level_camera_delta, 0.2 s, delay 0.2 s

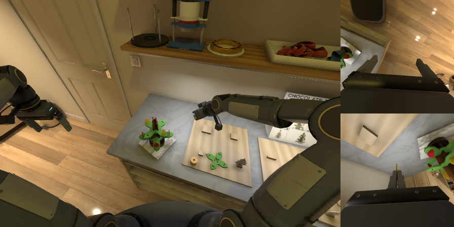R 142 517 497, -28 82 50, -87 0 -49, 2. L -474 423 334, 0 100 0, -100 0 -3, 110. Base. Camera 1586, 0 71 70, 100 0 0

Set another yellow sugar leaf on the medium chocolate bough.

R453491498500483500501 L500500500 B500500500
